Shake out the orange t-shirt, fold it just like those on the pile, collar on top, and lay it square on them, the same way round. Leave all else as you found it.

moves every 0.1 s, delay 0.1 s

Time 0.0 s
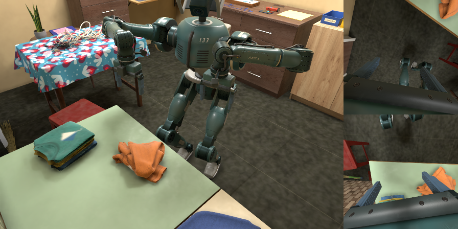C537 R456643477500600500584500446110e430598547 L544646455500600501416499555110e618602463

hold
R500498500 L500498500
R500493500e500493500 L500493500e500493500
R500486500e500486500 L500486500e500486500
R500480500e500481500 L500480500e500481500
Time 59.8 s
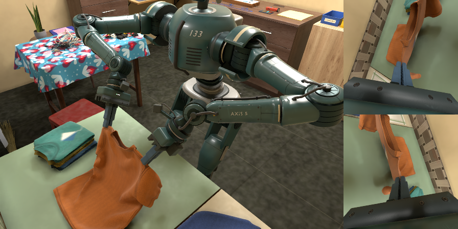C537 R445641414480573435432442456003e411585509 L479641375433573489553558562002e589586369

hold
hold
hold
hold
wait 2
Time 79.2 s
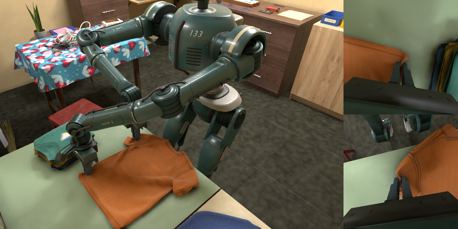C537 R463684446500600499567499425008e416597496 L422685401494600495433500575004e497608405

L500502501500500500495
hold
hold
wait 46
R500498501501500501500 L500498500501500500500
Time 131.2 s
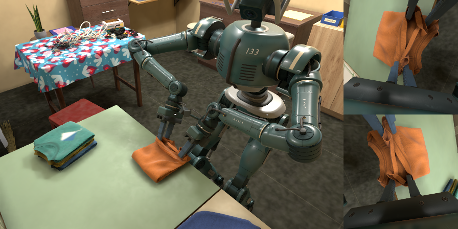C537 R491677437471579446434443451032e462617524 L510677415443580478557557560018e589619371

R507491505 L507491506
R506494506500500500513 L506494505500500500512
R506497505 L505497505
R505500504500500500517 L504500504500500500516
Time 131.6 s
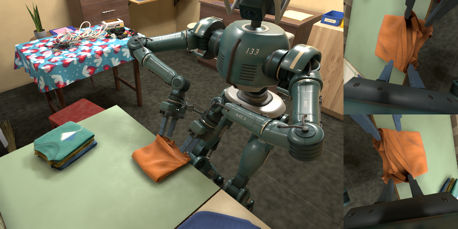C537 R494673439471579446434443451043e462614524 L513674418443580479557557560044e589617371

R504502503 L504501504
R504502503500500500516 L504502504500500500516
R504502503 L503502503
R503502503500500500516 L503502503500500500516
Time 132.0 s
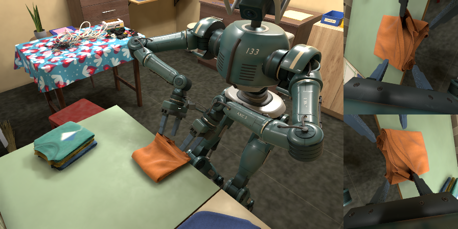C537 R496674441471579446434443451069e462615524 L514674419443579478557557560068e589618371

R502502502 L502502502
L501502501
hold
hold
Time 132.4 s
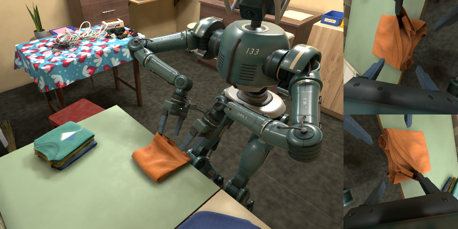C537 R497674442471579446434443451085e462616524 L515674420443579479557557560084e589619371

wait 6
R502500502
R505500504501500499500
R507500507
R508500507501500498500
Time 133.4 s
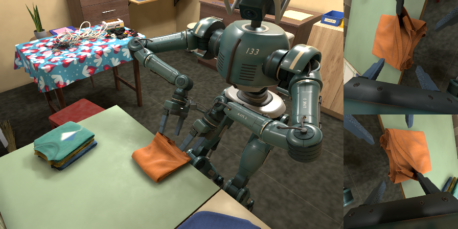C537 R498674443472580447434444450085e462616524 L515674420443579479557557560084e589619371

R507500506
R505500505501500499500
R503500503
hold
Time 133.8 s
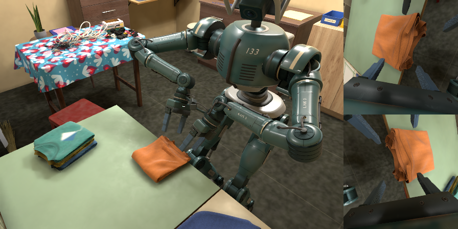C537 R501674445473581448433446450085e462616525 L515674420443579479557557560084e589619371

hold
R499500498500500500506 L500500500500500500507
R496500496500500500512 L499500500500500500513
R493500494500500501500 L498499499
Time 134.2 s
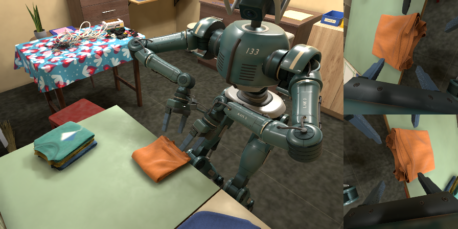C537 R501674445473581448433446450093e462616525 L515674420443579478557557560089e589619371

R491500493499500501507 L497499498500500500510
R491499491499500501500 L497499497e498494500
R491499492499500501506 L497499497500500500507e498494500
R492499493499500501500 L497500498e499498500
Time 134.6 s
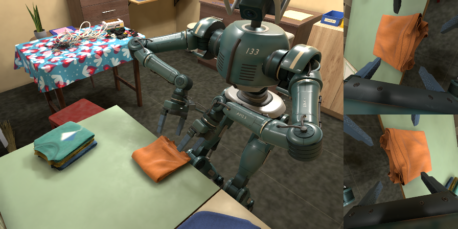C537 R497674442472580447434444450108e462616525 L514674419443579478557557560107e589618371

R493500495499500501500 L497501498e500501500
R496504497 L498504499
R498509498 L499508499
R500514499e501505497 L500514499
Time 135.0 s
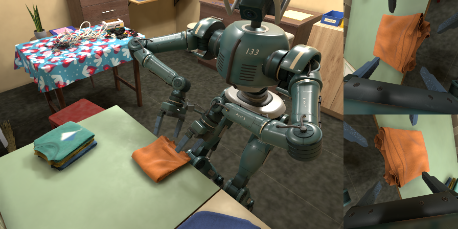C537 R495675440471579447434443451110e462616525 L513675419443579478557557560110e589618371

R500517500 L500518499
R499517499 L499517500
R498515499 L498514499
R496510497 L496511496
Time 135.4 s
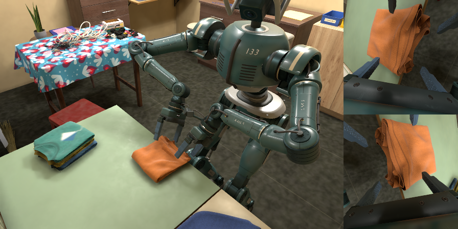C537 R494682439471580447434443451110e462619524 L513682418443580478557557560110e589622372

R493506494 L494507494
R492505493 L493504493
R493505494 L493504494
R496506496 L495506496
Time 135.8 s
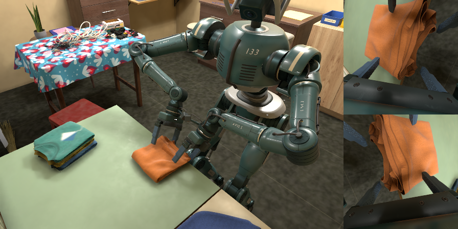C537 R492685437471580447434443451110e463620523 L510685416443579478557557560110e589623372

R498507498 L498508498
R500509500 L500509499
R500510500 L500509500
R500508500 L500508500
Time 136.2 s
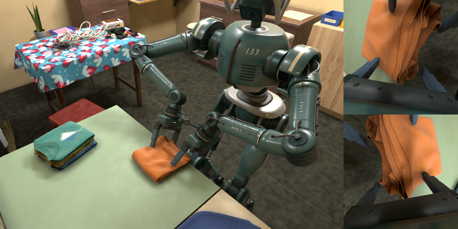C537 R491689436471579446434443451110e463622523 L509689415443579479557557560110e589625373

R500505500 L500506500
R500503500 L500503500
hold
hold
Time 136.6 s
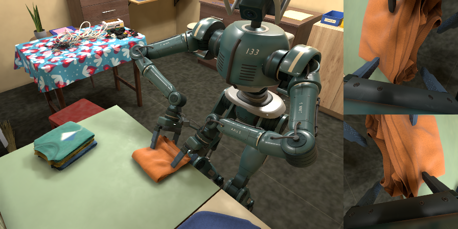C537 R491690436471579446434443451110e463624523 L509691415443579478557557560110e589626373

hold
R500503500 L500502500
R500504501 L500503500
R501503502 L501502501
R503503503 L503501503
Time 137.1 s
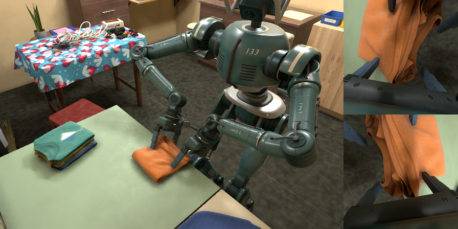C537 R491691436471579446435442451110e464624523 L509691415443579478557557559110e589627373

R505503505 L505501505
R507503506e500499499 L506501505
R507503506 L506501504
R505503505 L504501504
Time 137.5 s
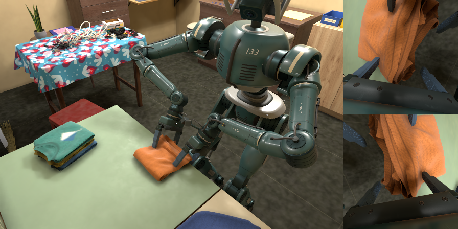C537 R493691438471579446435442451110e464624523 L511691417443579478557557559110e589627373

R503503503
hold
hold
hold
R501499501 L500497500
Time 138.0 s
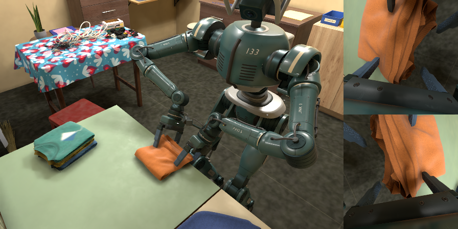C537 R493691438471579446435442451110e464624523 L512691418443579478557557559110e589628373

R500496501 L499494499e497492499
R499493499 L498491498e498491498
R498491498 L497490498
R496492496 L497493496
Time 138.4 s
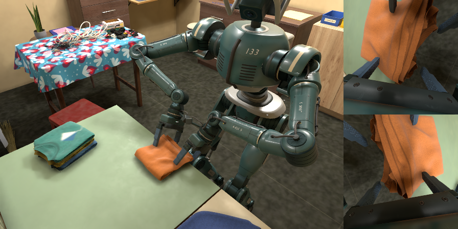C537 R493689438471579446434443451110e463623523 L512689417443579479557557560110e589625373

R495495495 L495495495
R494497495 L494497495
R495497495500500500497 L494497496500500500497
R496495496 L496495496
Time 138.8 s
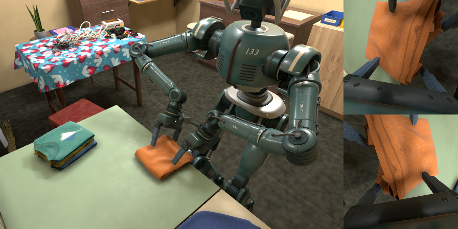C537 R491687437471580447434443451110e463621523 L510687415443580478557557560109e589624372

R497494497500500500495 L497494497500500500496
R498493499 L498493498
R498492499500500500497 L499492499500500500497
R499491499 L499491499
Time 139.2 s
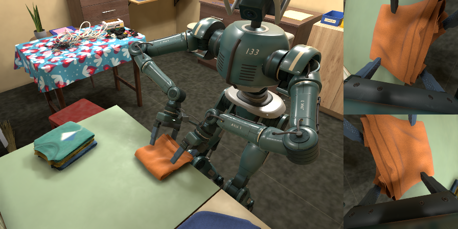C537 R490684436471580447434443451100e463620523 L508684414443579479557557560100e589622372

R499492499500500500492 L499492499500500500492
R500493499 L500493499
R500493500500500500492 L500493500500500500491
R500492500 L499492500
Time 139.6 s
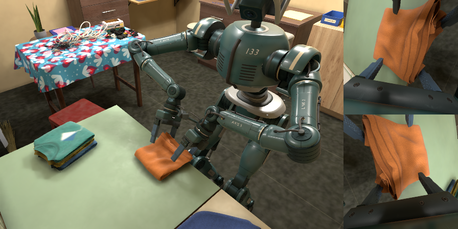C537 R490680435471580447434443451088e462618523 L508681414443580479557557560087e589620372

R499493500500500500491 L499493500499500500492
R499495499 L500495500
R500497500 L500497500
hold
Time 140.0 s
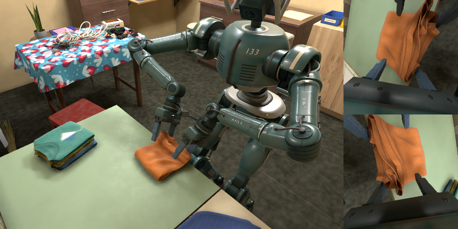C537 R489678435471580447434443451075e462616523 L508678414443579478557557559075e588619371

hold
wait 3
R500500500499500501500 L501500501499500501500
R501500501 L503500502498500503500
R502501502498501502500 L504501504496499505500
